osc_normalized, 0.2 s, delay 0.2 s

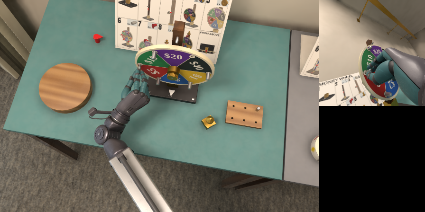R 845 223 221, 96 -28 -2, -19 -68 71, 4, tips 15 37 122, 24 56 121, 6 57 123, -8 29 64, -17 31 57. Base. Camera 422 194 1131, 32 -3 -95, -11 -99 0

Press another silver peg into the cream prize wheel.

[0.019, 0.000, 0.003, 0.000, 0.000, 0.000, 1.00, 0.000, 0.000, 0.000, 0.000, 0.000, 0.000, 0.000, 0.000, 0.000, 0.000, 0.000, 0.000, 0.000, 0.000, 0.000, 0.000, 0.000, 0.000]
